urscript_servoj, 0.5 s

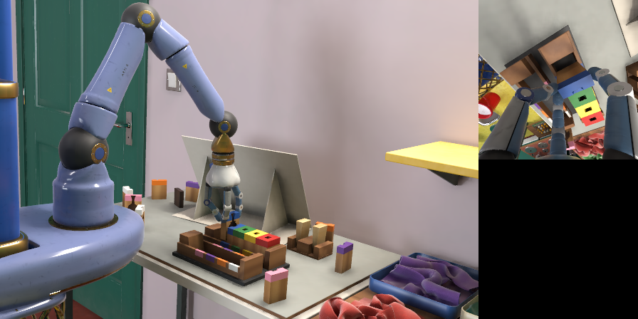R joints -9 23 -33 127 24 33 17, 408 -124 118, 5 -1 -100, 53 -85 4, 35, tips 0 -8 146, 52 31 150, -7 4 146. Torso joints 574. Base. Camera -635 -1109 574, 73 65 -20, 68 -74 6
servoj([-0.1560, 0.4053, -0.5704, 2.2110, 0.4109, 0.5737, 0.2986])
rq_move(193)
set_thumb([0.000, -0.008, 0.146])
set_index([0.052, 0.031, 0.150])
set_middle([-0.007, 0.004, 0.146])
set_torso([0.574])
set_base([0.000, 0.000, 0.0000])

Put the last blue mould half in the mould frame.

servoj([-0.1404, 0.4081, -0.5585, 2.2192, 0.4318, 0.5590, 0.2846])
rq_move(220)
set_thumb([0.000, -0.005, 0.145])
set_index([0.043, 0.025, 0.150])
set_middle([-0.003, 0.004, 0.145])
